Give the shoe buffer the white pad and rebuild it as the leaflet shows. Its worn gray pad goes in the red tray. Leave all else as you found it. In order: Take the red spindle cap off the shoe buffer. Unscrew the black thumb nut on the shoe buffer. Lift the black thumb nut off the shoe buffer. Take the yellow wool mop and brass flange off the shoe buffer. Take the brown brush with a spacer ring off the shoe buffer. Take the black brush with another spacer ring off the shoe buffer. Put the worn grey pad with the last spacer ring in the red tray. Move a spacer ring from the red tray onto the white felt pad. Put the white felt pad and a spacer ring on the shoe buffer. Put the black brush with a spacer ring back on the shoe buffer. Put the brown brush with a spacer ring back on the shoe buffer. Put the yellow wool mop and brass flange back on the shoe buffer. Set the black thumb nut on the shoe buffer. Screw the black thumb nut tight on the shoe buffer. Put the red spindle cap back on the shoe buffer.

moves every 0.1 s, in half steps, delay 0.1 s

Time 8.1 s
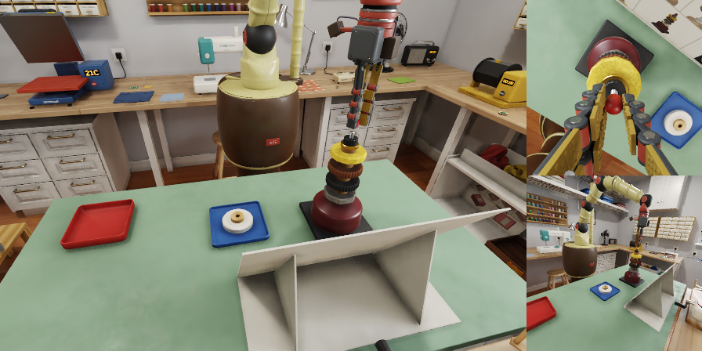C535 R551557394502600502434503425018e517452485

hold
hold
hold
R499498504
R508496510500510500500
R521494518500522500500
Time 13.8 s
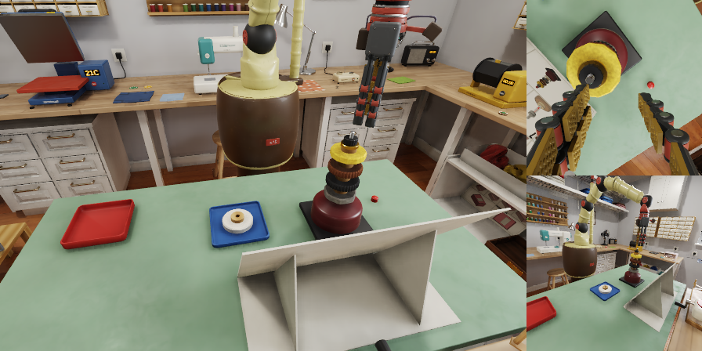C535 R557556394499600499545502589054e520451488

R466502486498512502500
R485500495
hold
R500498502500500500500
hold
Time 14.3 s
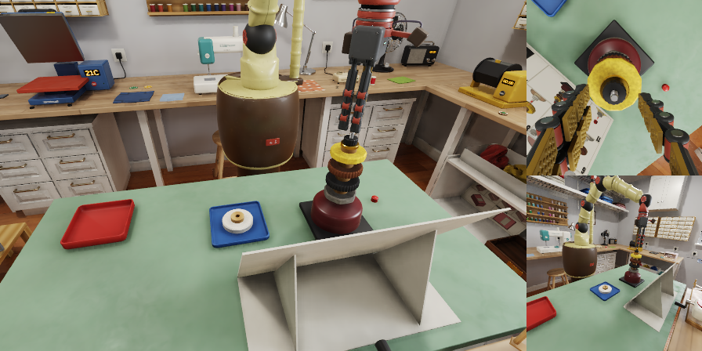C535 R551557391498600498552503585054e517452485

R498498502
R498508502
R498520502
R498536502
R496542499
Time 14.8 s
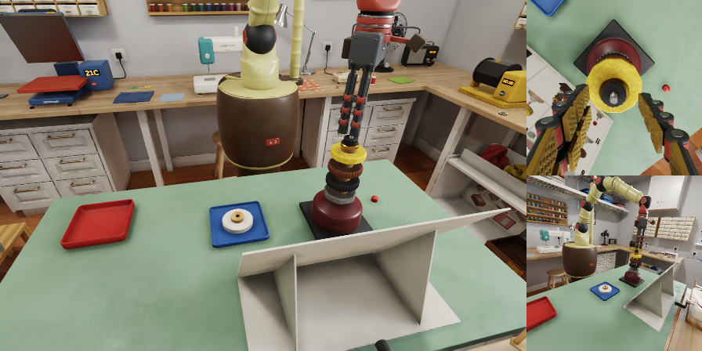C535 R551560391498600498552502585054e517452485

R496538501
R497526504
R497510504
hold
hold
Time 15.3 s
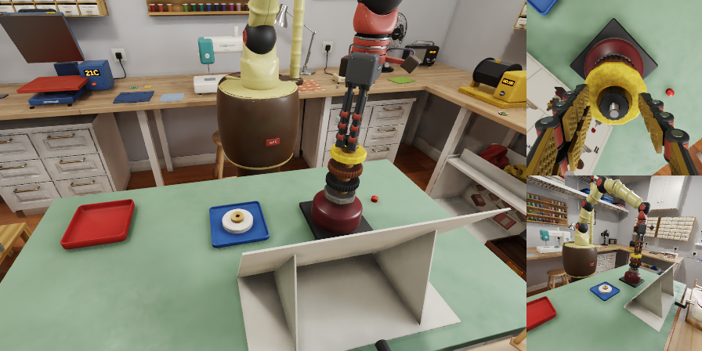C535 R551568390498600498552502585054e518455482

R498496502500500500460
R498498502500500500460
R498498502500500500460
hold
R498496502498500500460
R498496502498500500460
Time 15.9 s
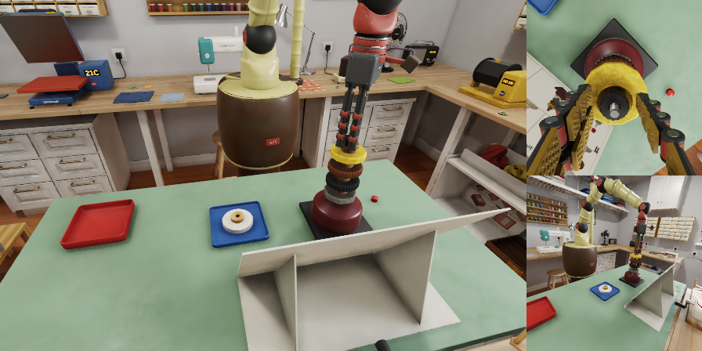C535 R551568390498600498552502585045e518455482

R498496502500500500462
hold
hold
hold
hold
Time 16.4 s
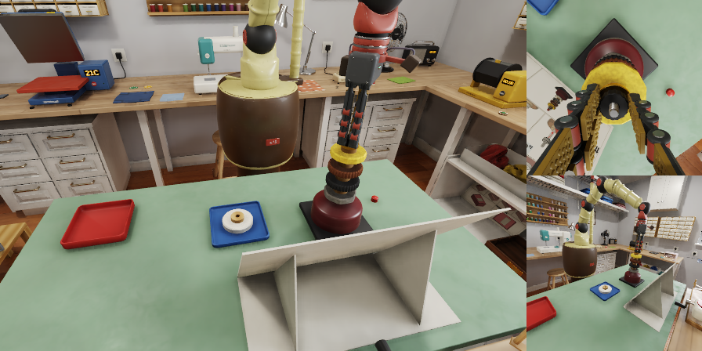C535 R551567391498600498552503585030e518455482

hold
hold
R498496502500450498500
R498496502500402498500
R498496502500374500500
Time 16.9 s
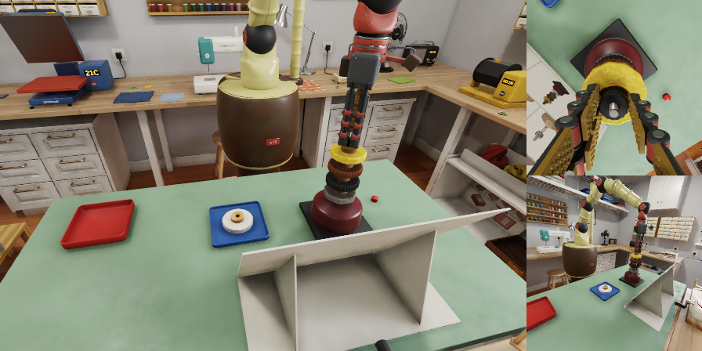C535 R551567391499600498533503594030e518455482

R498496502500372500500
R498496502500370500500
R500496502500372500500
R499496504500372500500
R499496504500372500500
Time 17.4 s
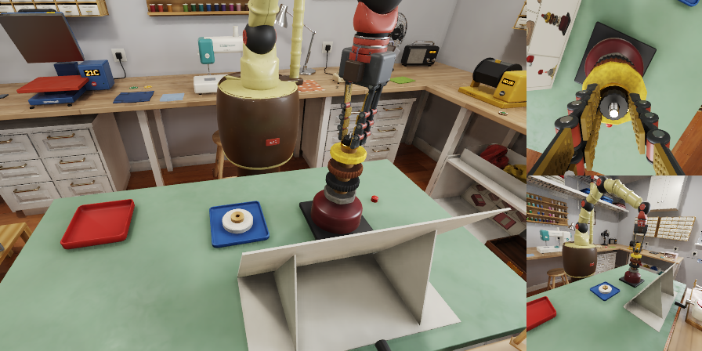C535 R552567392501600497431503572030e518455482

R497496504500372500500
R497496504500372500500
R497496506500372500500
R497496506502372500500
R497496506502372500500
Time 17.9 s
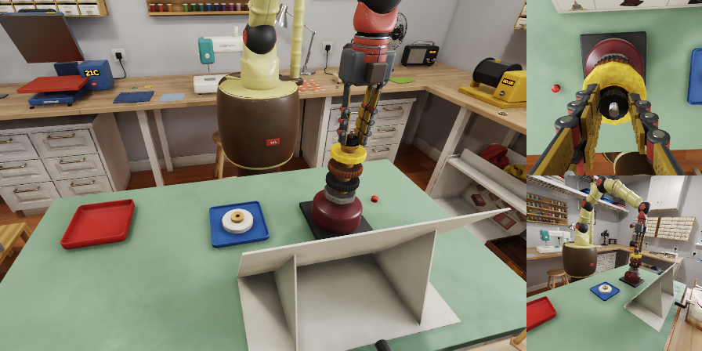C535 R551567393503600500405503470030e518454483

R497496506502372502500
R495496505500372500500
R495494505500372500500
R495494505500370502500
R495494505500370502500
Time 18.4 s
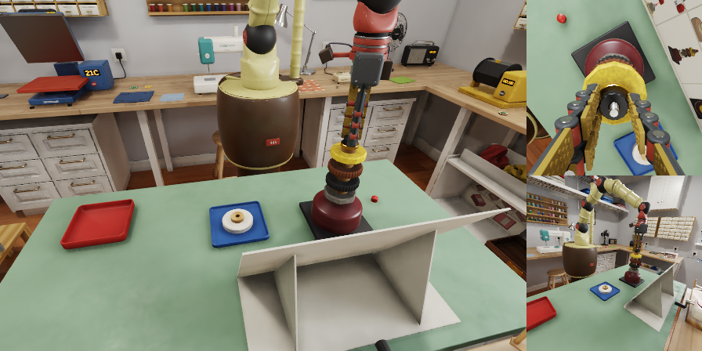C535 R550567393502600502485503401030e518455483

R495494503500372502500
R493494503500372502500
R493494503500372500500
R494494501500380500500
R494494501498422500500
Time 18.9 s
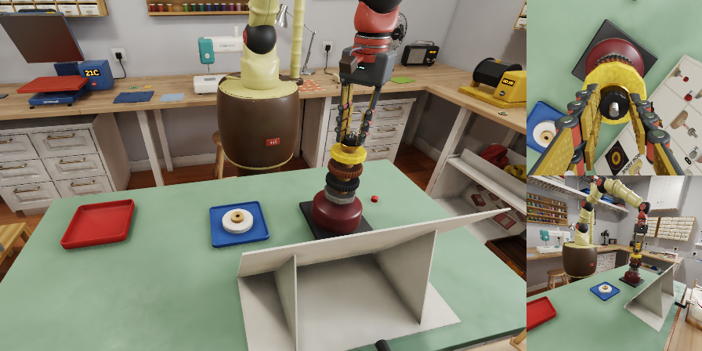C535 R549567392498600502582503443030e518455483

R494494501498466500500
hold
hold
R496494501500502500514
R496494501500502500512
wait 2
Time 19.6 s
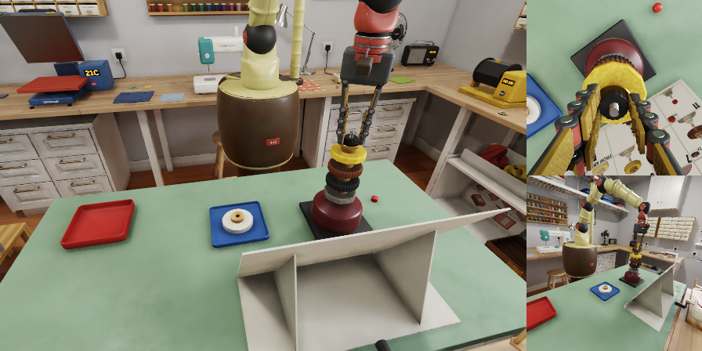C535 R549567392498600502594503465030e518455483

hold
hold
hold
hold
R498498500500508500500
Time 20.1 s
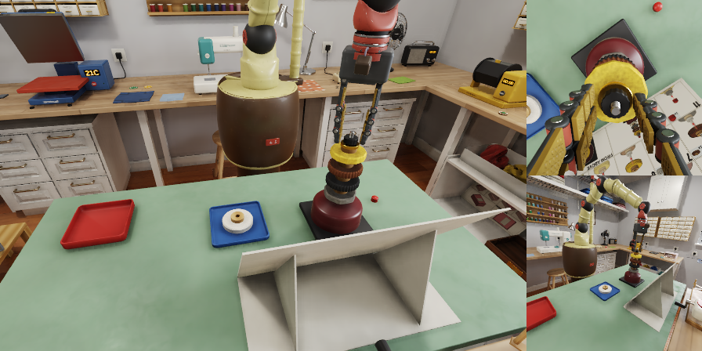C535 R549567392498600502593503464042e518455483

R498498502500550500500
R496498501500596500500
R498496502500622500500
R498496502500626500500
R498496502500628500500
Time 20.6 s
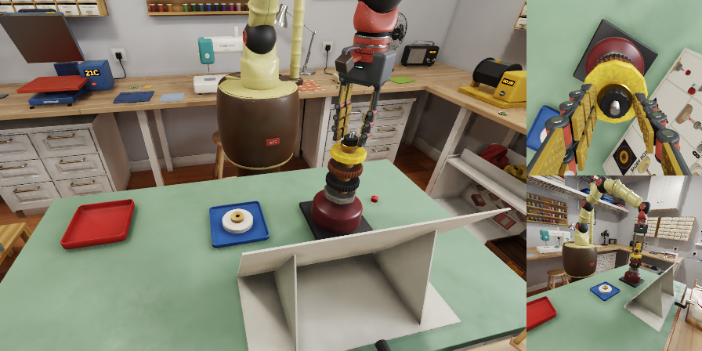C535 R549567392499600503562503421042e518455482

R498496502500628500500
R496496501500628500500
R498496502500628500500
R498496502500628500500
R498496502500628500500
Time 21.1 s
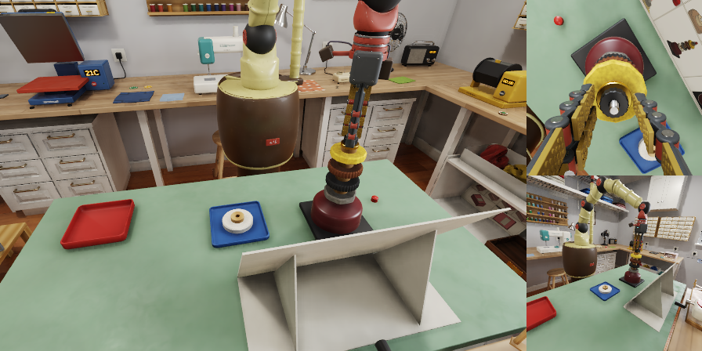C535 R550567394502600502457503410042e518455483

R495498503500628500500
R495498503500628500500
R498496502500628500500
R498496502500628500500
R498496502500628500500
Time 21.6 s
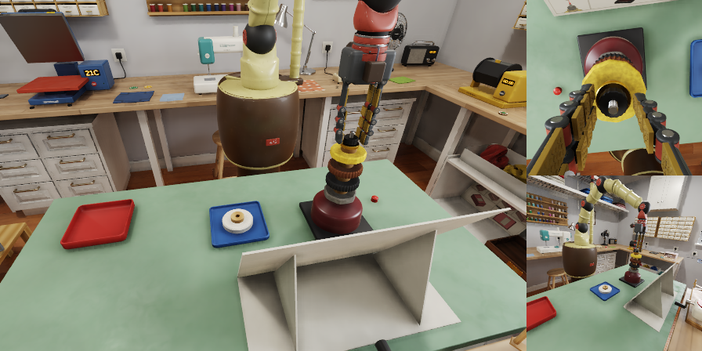C535 R552567394502600499400502499042e518455483

R498496502500628498500
R498496502500628498500
R497496504500628500500
R497498504500628500500
R498496502500628500500
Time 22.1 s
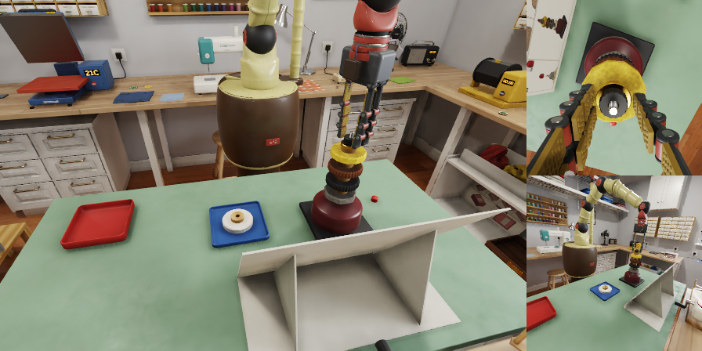C535 R552567392501600498455502589042e518455483

R498498502500628500500
R498496500500620500460
R498498502498578500460
R498496502498532500460
hold
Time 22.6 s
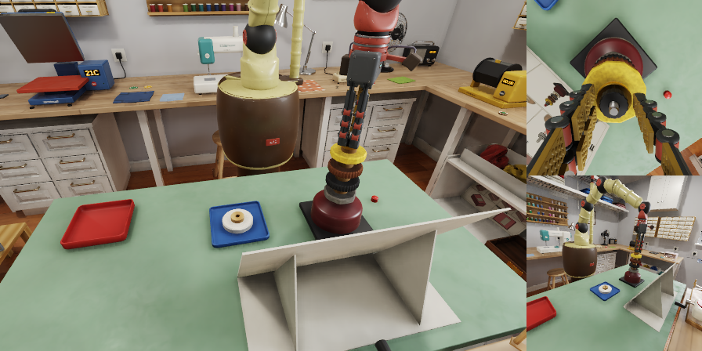C535 R551567390498600498550503586042e518455483

hold
R498496502500500500460
hold
hold
hold
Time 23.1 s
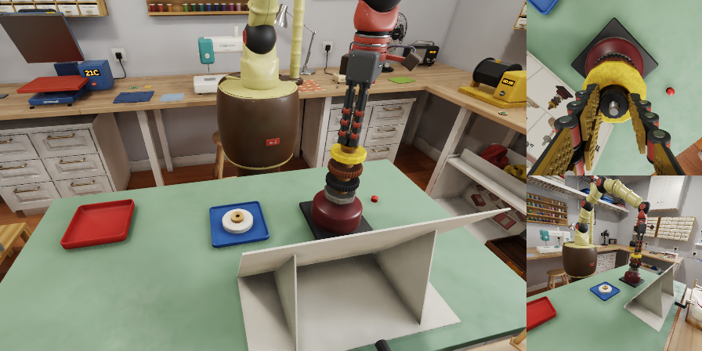C535 R551567390498600498552503585030e518455483

hold
R498498502500492500500
R498496502500450500500
R498496502500404500500
R498496502500378500500
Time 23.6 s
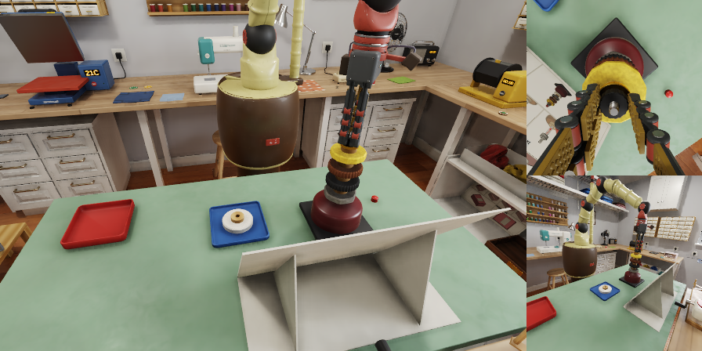C535 R551567391498600497542503591029e518455483

R498496502500374500500
R498496502500372500500
R498496502500372500500
R498496502500372500500
R499496504500372500500
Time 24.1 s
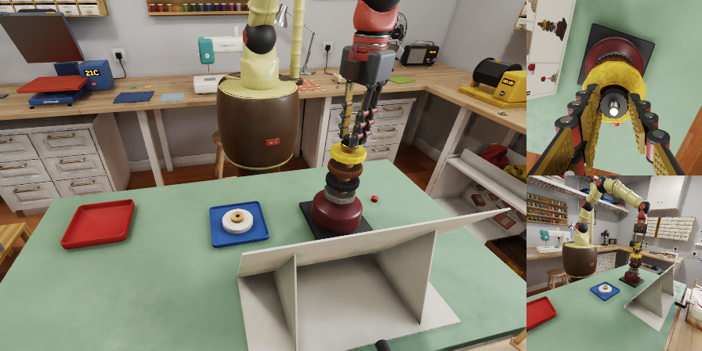C535 R552567392501600497439503579029e518455483

R499496504500372500500
R499496504500372500500
R497496504500370500500
R497496504500370500500
R497496504500372502500
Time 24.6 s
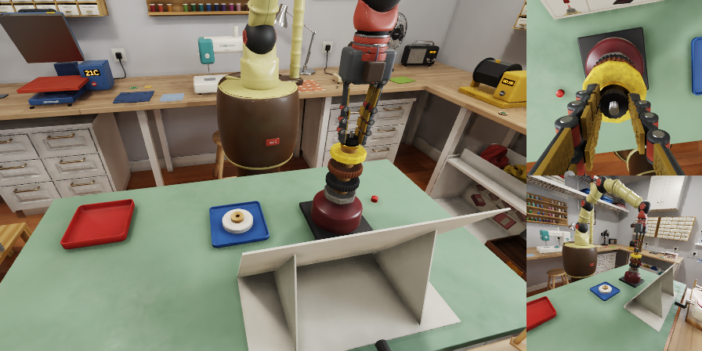C535 R551567393503600500402503480029e518455483

R497496504500372502500
R497496504500372500500
R497496504500372500500
R497496504498372500500
R497496504498372500500
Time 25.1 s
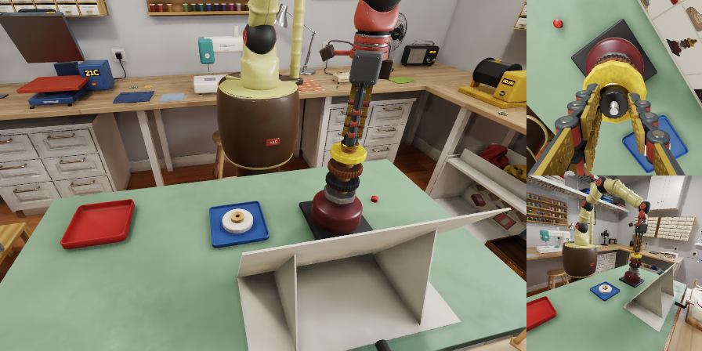C535 R550567393502600503474503403029e518455483

R495494503498372500500
R495494503498372500500
R495494503498372500500
R495494503498380500500
R495494503498420500500
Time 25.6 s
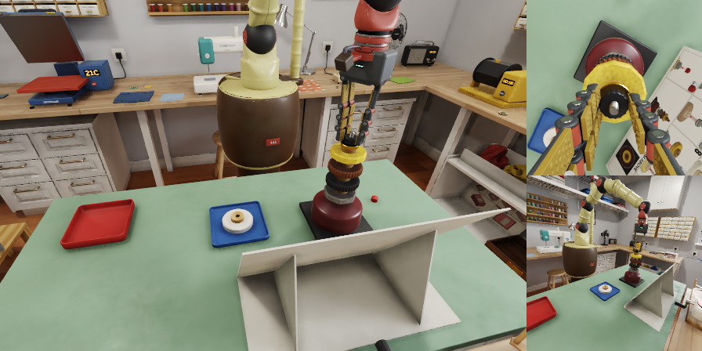C535 R549566392498600503575503434029e518455483

hold
hold
R496494501500500500500
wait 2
R496494501500500500514
R496494501500500500512
hold
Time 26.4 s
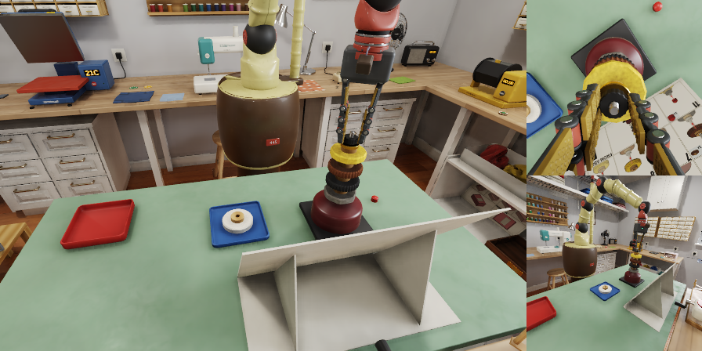C535 R549566391498600501594503465029e518455483

hold
hold
R498498502
R498500502500528500500
R498498502500574500500
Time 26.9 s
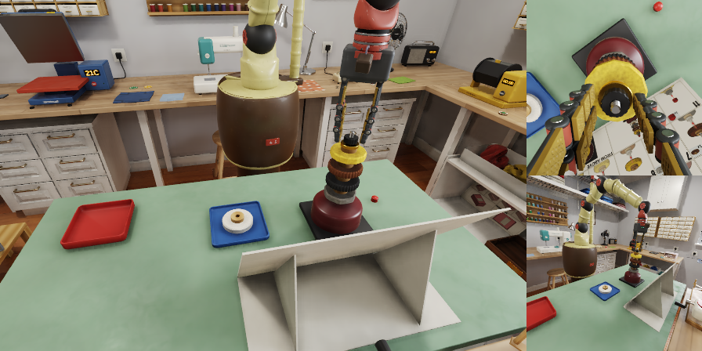C535 R549566391497600501593503465042e518455483

R498498502500612500500
R498496502500626500500
R496498501500628500500
R496496501498628500500
R498498502498628500500
